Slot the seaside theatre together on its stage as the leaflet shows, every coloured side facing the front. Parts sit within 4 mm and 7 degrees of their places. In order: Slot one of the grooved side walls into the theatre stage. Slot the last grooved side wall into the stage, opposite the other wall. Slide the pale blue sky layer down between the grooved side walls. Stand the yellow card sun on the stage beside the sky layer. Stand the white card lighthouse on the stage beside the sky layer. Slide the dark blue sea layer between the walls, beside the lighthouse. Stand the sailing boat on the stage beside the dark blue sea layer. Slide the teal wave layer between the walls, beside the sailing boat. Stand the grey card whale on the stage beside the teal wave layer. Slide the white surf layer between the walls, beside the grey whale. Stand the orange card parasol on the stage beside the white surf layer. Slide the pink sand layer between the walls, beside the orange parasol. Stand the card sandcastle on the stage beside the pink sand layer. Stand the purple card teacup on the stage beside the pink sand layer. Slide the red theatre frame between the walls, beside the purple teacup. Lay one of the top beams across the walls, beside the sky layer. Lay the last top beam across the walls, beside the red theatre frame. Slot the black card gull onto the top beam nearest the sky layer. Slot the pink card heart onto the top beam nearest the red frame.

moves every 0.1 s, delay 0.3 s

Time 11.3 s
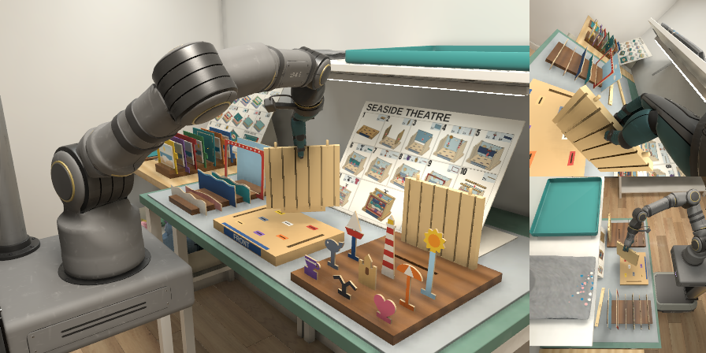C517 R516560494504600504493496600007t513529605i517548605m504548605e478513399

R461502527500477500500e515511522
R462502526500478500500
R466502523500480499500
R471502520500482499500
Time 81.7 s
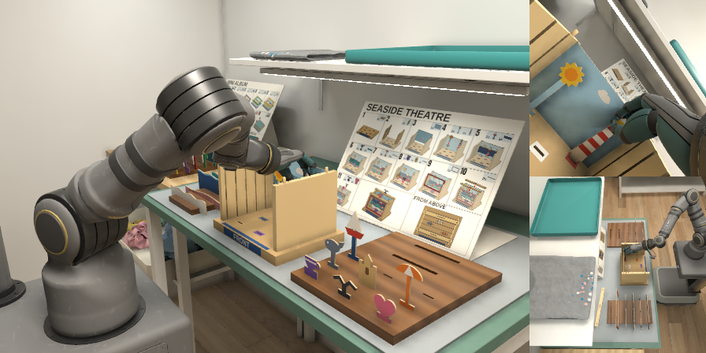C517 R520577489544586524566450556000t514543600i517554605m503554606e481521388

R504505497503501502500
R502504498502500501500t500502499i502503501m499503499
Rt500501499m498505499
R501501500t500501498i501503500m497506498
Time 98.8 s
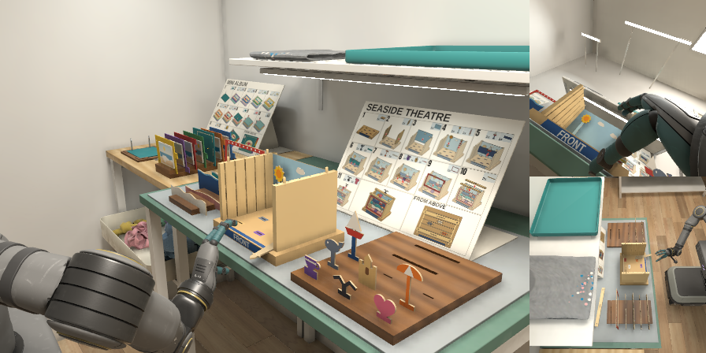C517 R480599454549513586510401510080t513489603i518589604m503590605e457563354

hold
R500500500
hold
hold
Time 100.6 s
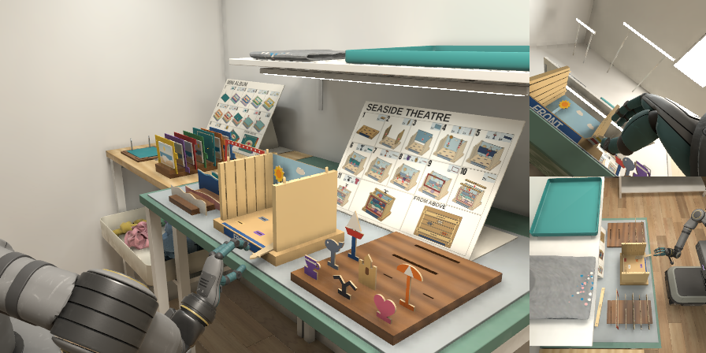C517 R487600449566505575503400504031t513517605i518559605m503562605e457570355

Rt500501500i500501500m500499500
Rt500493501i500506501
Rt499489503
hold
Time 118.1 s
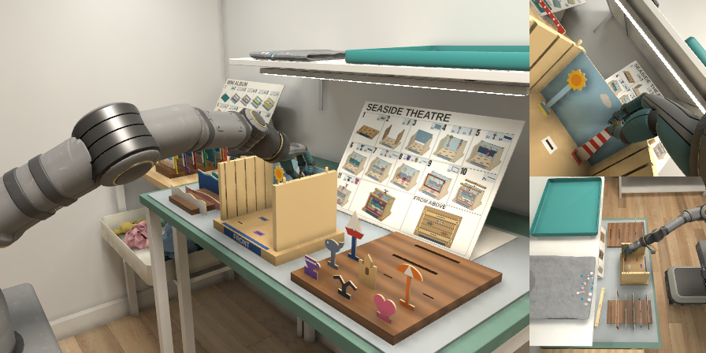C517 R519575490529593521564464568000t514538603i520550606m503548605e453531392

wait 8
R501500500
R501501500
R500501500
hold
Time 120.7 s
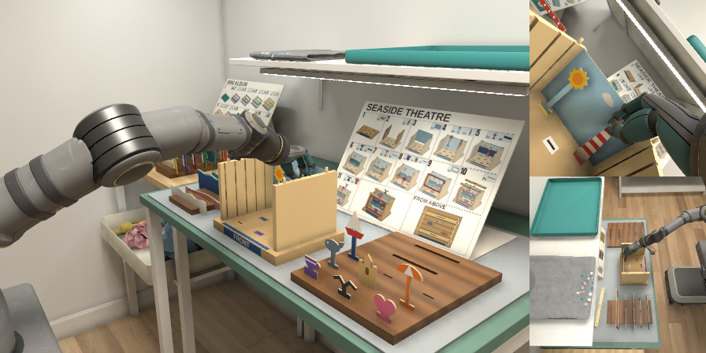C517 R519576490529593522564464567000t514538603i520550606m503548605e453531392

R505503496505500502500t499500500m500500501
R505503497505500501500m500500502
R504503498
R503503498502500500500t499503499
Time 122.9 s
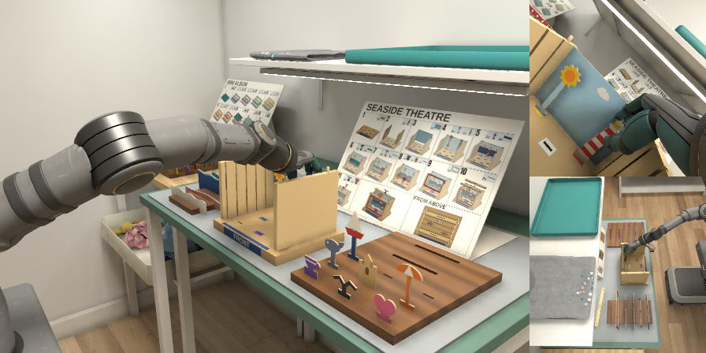C517 R521578488525592531566460564014t511523604i517549605m503550606e455533388

Ri497500499m501500501
Ri497505500m501501502
Ri496508500
Ri496507499m499502502
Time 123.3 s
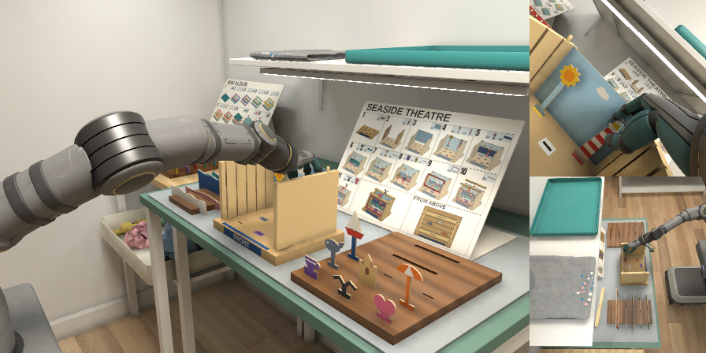C517 R522578488525592531566460563011t511524604i519547606m504549604e455533388

R500499500i500500499m498502501
R500496500i502496500m497501500
R500493499i502495500m498501498
R499489499m499501497
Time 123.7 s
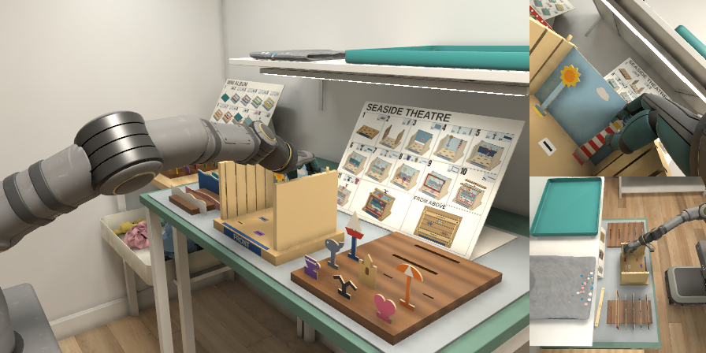C517 R521578488525592532566460564014t511525604i515554605m504549607e455533388

R499487499i501498500m501501497
R498484500m502501499
R498484499501502499500m503501501
R499486496501506497500m502500503
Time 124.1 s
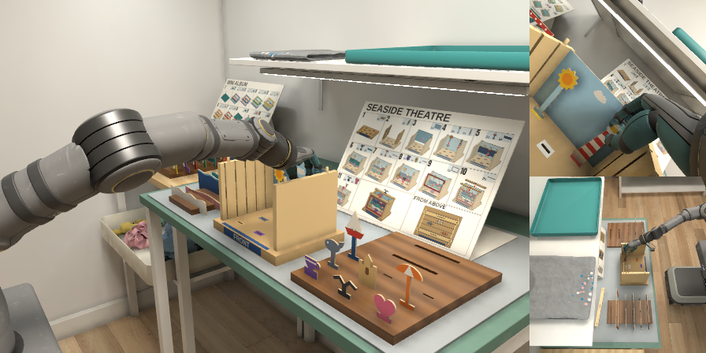C517 R521575488525592531566460564012t511525604i517550605m502549604e454532388

R498491493501509494500t500501501m500500502
R495496492501511493500m499499501
R492501492501510494500
R491505493501508495500
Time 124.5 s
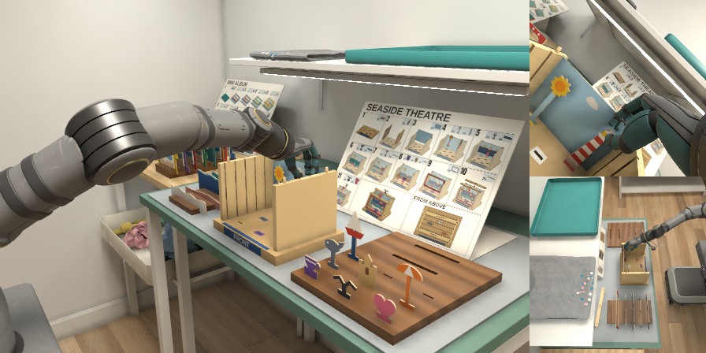C517 R521570487528591531568458560012t511525604i518549605m505550605e453529388

R492507493501505497500
R493510494
R495509496
R497506498
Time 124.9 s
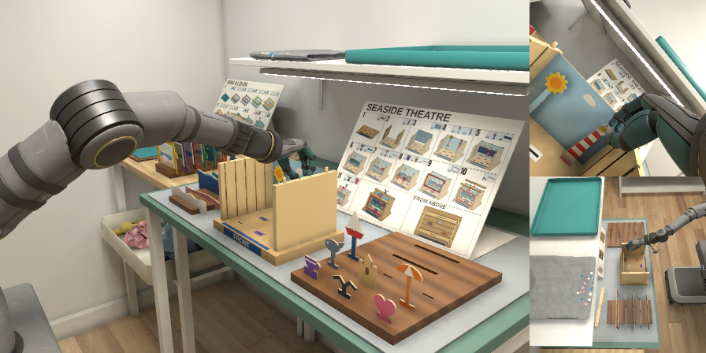C517 R519571485538588528571452552011t511525605i518549605m504549606e449524387

hold
R500500499
hold
hold
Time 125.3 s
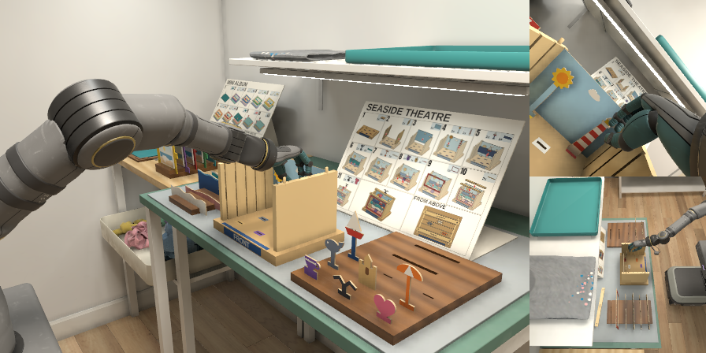C517 R517573483539588528571452551011t511525605i518549605m504549606e449523386

Ri500509500m500508500
hold
hold
hold
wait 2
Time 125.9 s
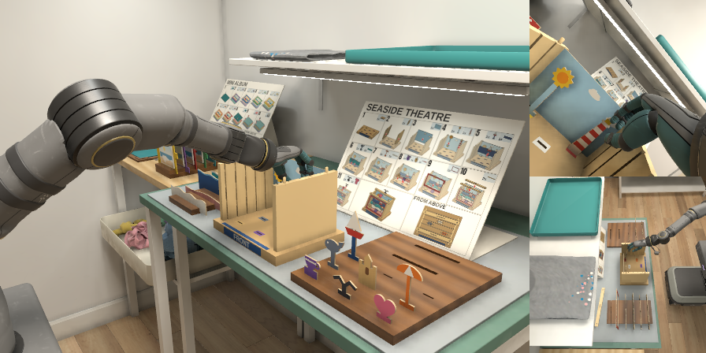C517 R517573483539588528571452551018t511525605i518556605m504556605e449523386

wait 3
R502505500
R503509501
R504509502
R504505502
R504501502
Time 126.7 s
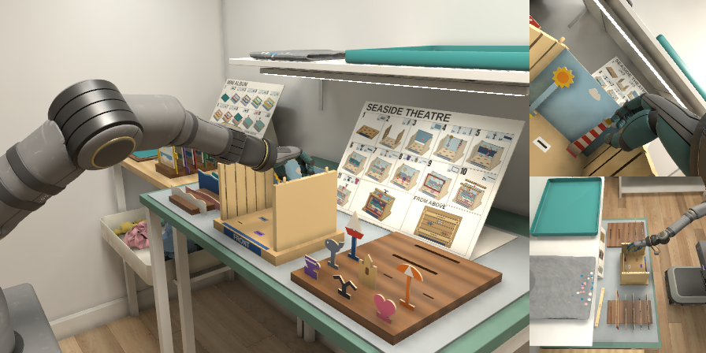C517 R517574483539588528571452551019t511525605i518558605m504557606e450524386

hold
R502499501
R502499501
R502499501
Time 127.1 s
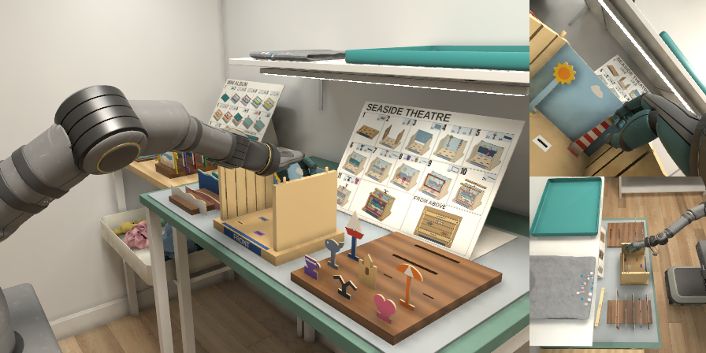C517 R518576484539588528571452551019t511525605i518558605m504557606e451525387

R502500501
hold
hold
R499499499
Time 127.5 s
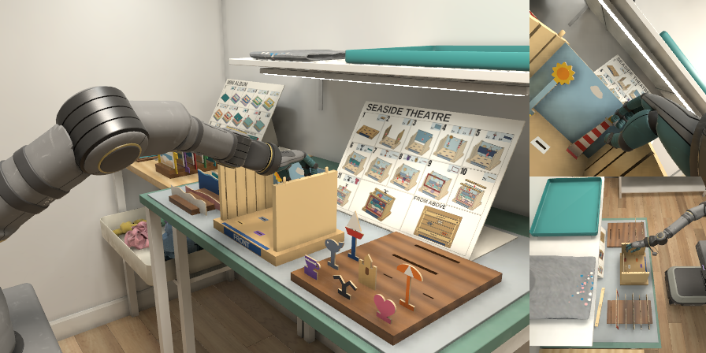C517 R519576485539588528571452551019t511525605i518558605m504557606e451526388

R497499497
R495497496
R494496495
hold
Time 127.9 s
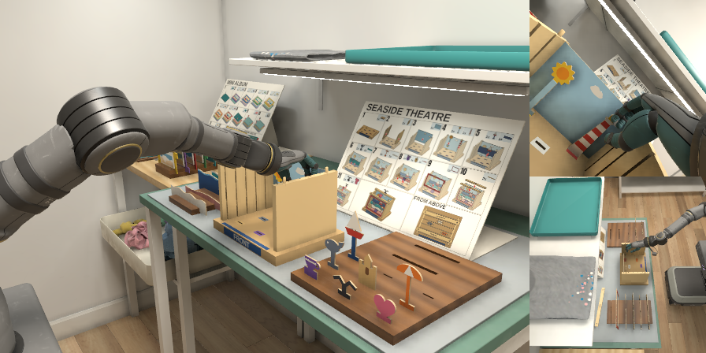C517 R519576485539588528571452551019t511525605i518558605m504557606e451526388

hold
hold
hold
R495493496
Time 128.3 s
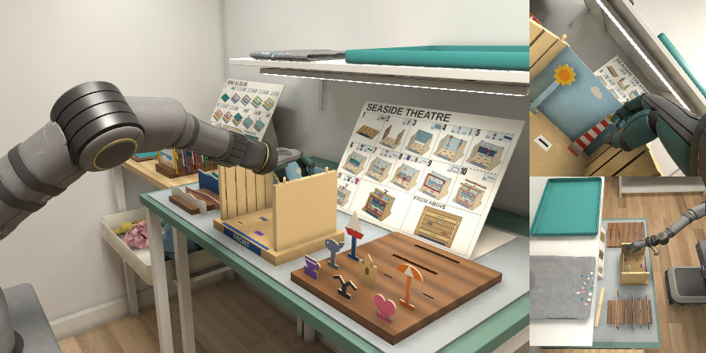C517 R517575483539588528571452551019t511525605i518558605m504557606e450524387

R488487492e494489489
R479482489
R472480488
R469480489
R470482490500500500500
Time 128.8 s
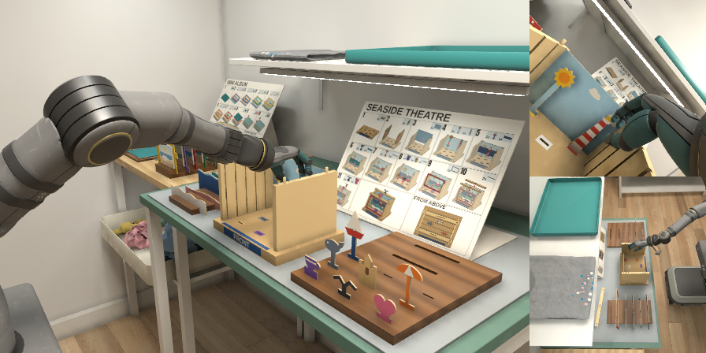C517 R515573482539588528571452551019t511525605i518558605m504557606e449522385

R474486492
R480490494
R488494496
hold
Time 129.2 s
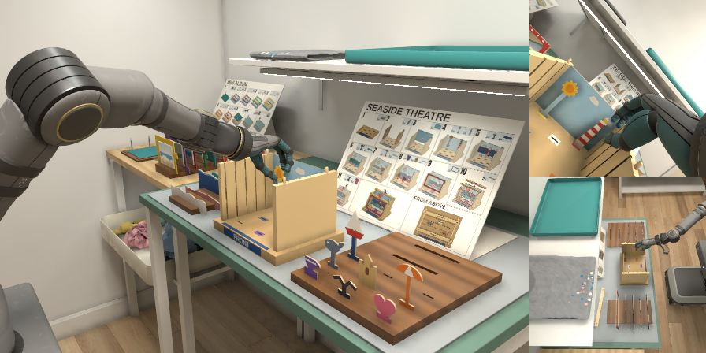C517 R504566478539587529571451551019t511525605i518558605m504557606e442514380

R499499499
hold
hold
R500499501
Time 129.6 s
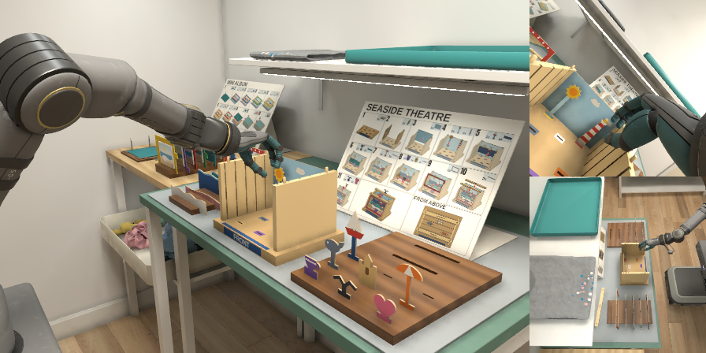C517 R500564477539588528571452551019t511525605i518558605m504557606e438510379

R498497505502498500500
R494494512504496499500
R488490520507492499500
R480486530510488500500e503503503
R472483537512483501500e502503505
R462481543514479502500e502503508
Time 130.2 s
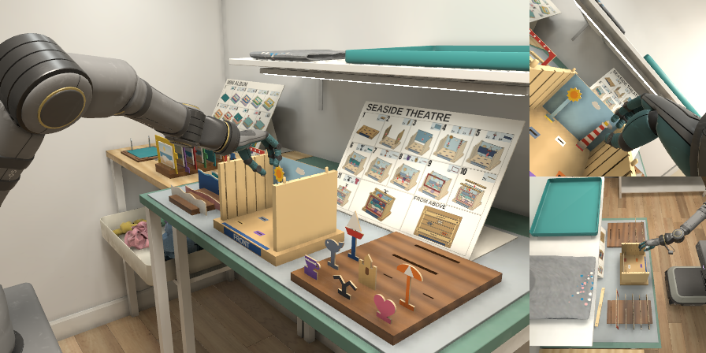C517 R499563479539587531570450552019t511525605i518558605m504557606e438511379

R451481546514475504500e503504509
R440483546512471506500e505504510
R430486543509468508500e505505511
R422493537504467510500e505506512
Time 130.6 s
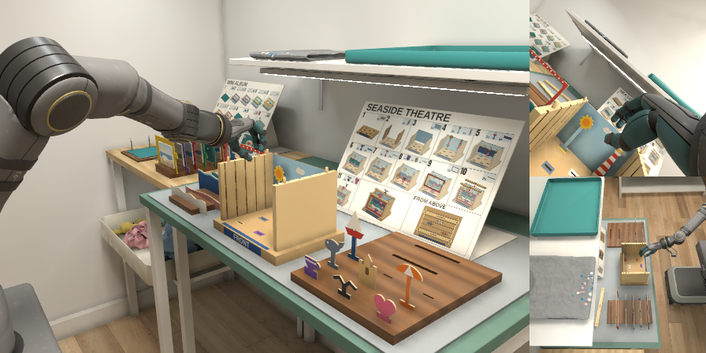C517 R490558492532582548560443556019t511525605i518558605m504557606e439512381

R417501528498467511500e505507514
R418510518491468512500e505507515
R423518508484471510500e505507516
R433526499477476508500e504508517
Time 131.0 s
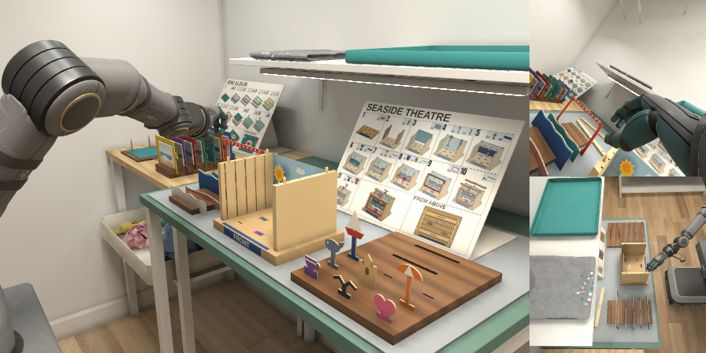C517 R466552508504577564543440568019t511525605i518558605m504557606e440513385

R447532492473484504500e503508518
R464535488470492499500e502508518
R481532487471501494500e501507519
R497527489473509490500e500507519
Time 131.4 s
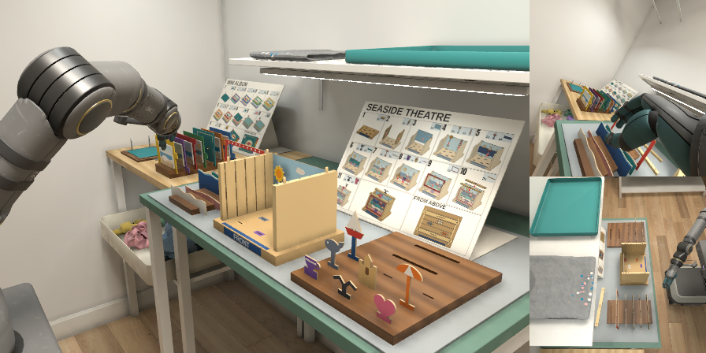C517 R438558512474584548521457588019t511525605i518558605m504557606e441515390

R511520493478517486500e498506518
R520511497485523483500e497506518
R527501502492527481500e496505517
R531492505499529481500e496505516
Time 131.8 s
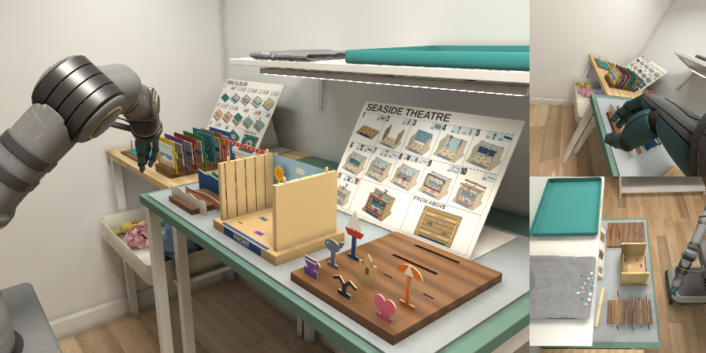C517 R428570507476596515517489598019t511525605i518558605m504557606e442517396

R531484508505529481500e496505515
R529477510510528482500e496504514
R525472510513525483500e496503513
R521471509515522486500e496503511
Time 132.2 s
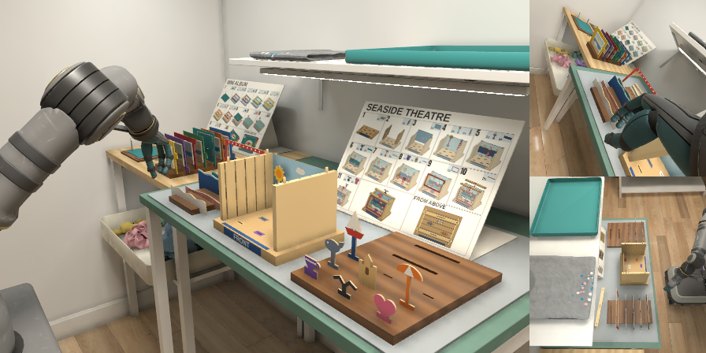C517 R437572507499600505545496589019t511525605i518558605m504557606e441519402

R517473507515519488500e496503509
R512476506514515490500e497502507
R509481504511511493500e498502506
R506487502508506495500e499501503
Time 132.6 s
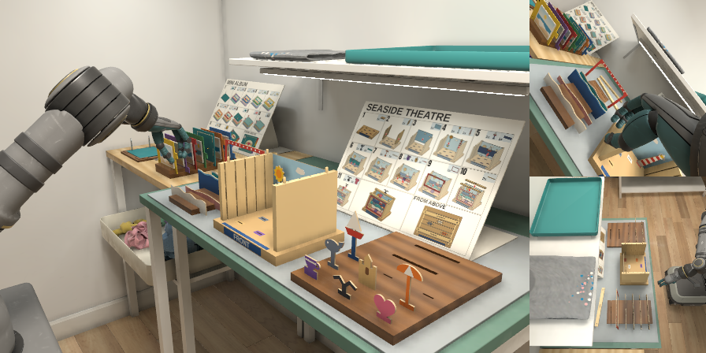C517 R447564510521597514567475570019t511525605i518558605m504557606e440521407

hold
R501497500
hold
hold
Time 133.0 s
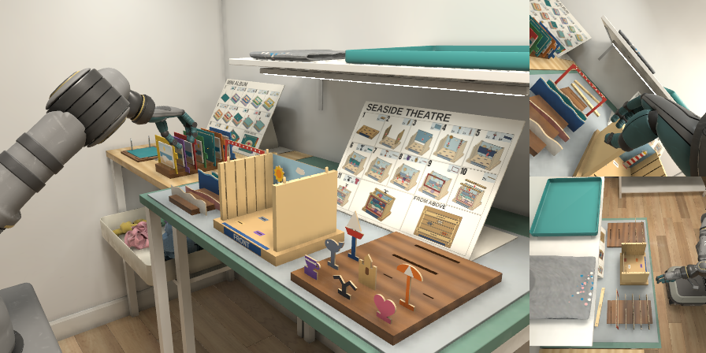C517 R451557512533591524573459554019t511525605i518558605m504557606e439522409

hold
B502502500
B509508500
B519517500
B530526500
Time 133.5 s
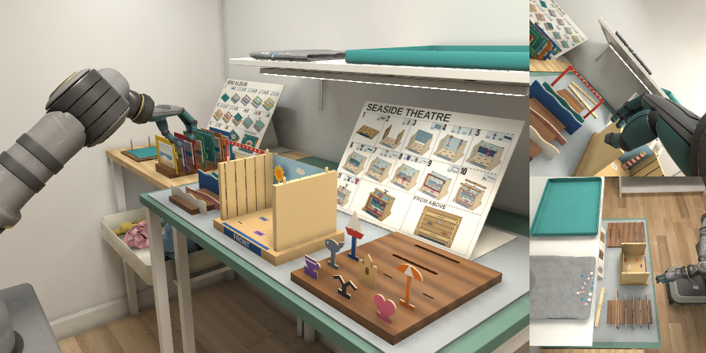C517 R451556513534590525573457553019t511525605i518558605m504557606e439522409

B539533500
B544538500
B544539500
B542536500
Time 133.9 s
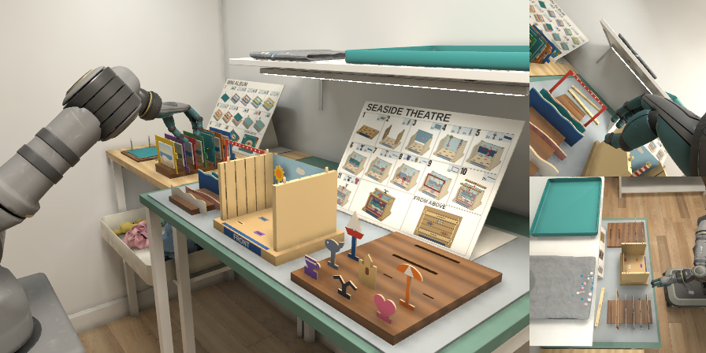C517 R454556524534590525573457553019t511525605i518558605m504557606e441522418

B536531500
B527523500
B515514500
hold
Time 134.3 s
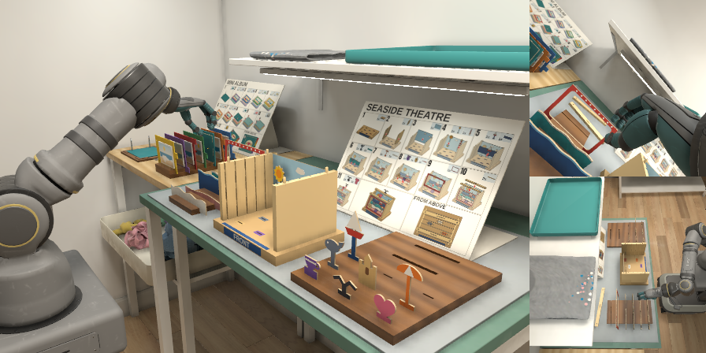C517 R460556548534591525573458553019t511525605i518558605m504557606e447522442

hold
hold
hold
hold
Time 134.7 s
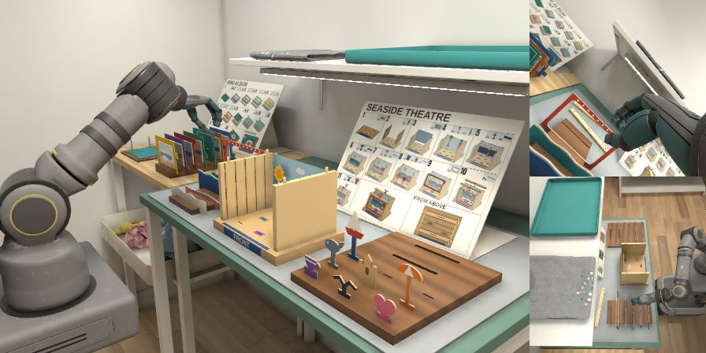C517 R461556556534591525573458553019t511525605i518558605m504557606e449521452

hold
R500509499t502497500i500499500
R500520500
R501535500t501497500
R501545500
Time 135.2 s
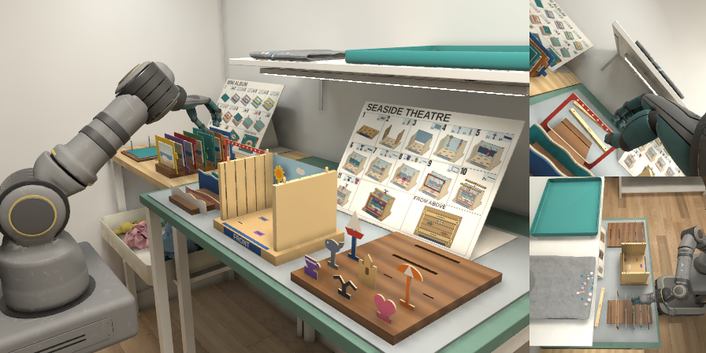C517 R461556555534591525573458553019t511525605i518558605m504557606e449522452

R500552500e508518509
R500555500e509522511
R500552500
R501547500
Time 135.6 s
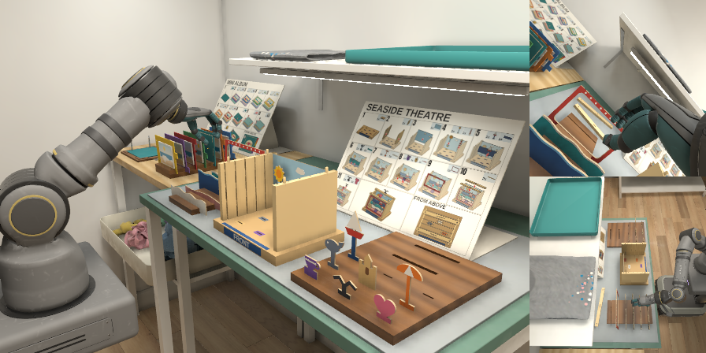C517 R461566556535590525573457553022t513522605i518557605m504557606e450524453

R500540500
R501533499
R500525499
R501518499
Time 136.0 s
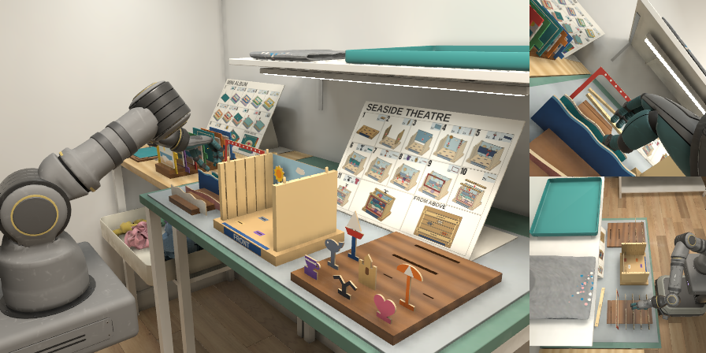C517 R461585556534590525573457553022t513522605i518557605m504557606e453531457

R501510499
hold
hold
hold
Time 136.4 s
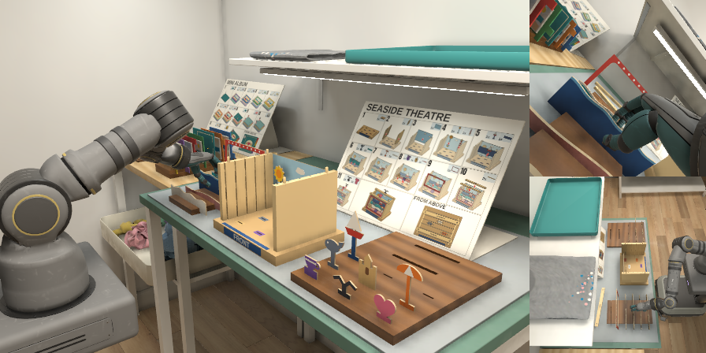C517 R461595556534591525573458553022t513522605i518557605m504557606e453535459

Rt501507500i500496500m500497500
R500499500t503522496
Rm500498500
Rt502515496
hold
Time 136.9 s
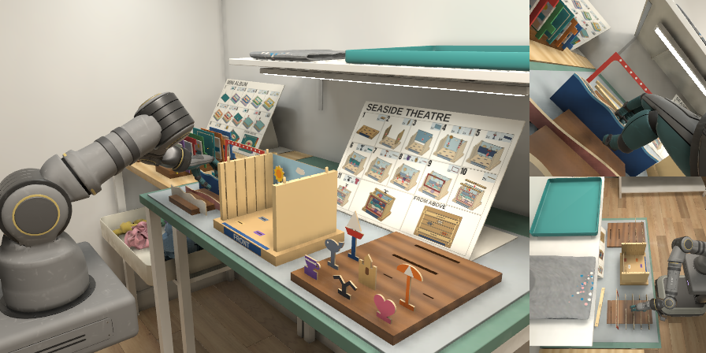C517 R461596556534591525573458553020t513523605i518556606m504557606e453535459

Rt501506497
Rt501508495i499498499
Rt500509494m499499499
Rt500509494i499496498
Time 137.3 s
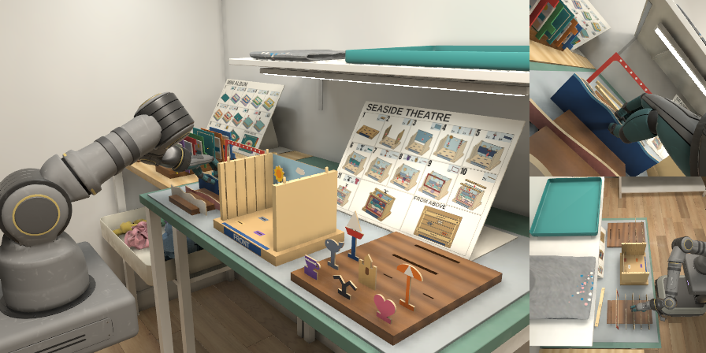C517 R461596556534591525573458553000t515542601i518554606m504555606e453535459

Ri499494498m499497498
Rt500506498i500492498m500496498
hold
hold
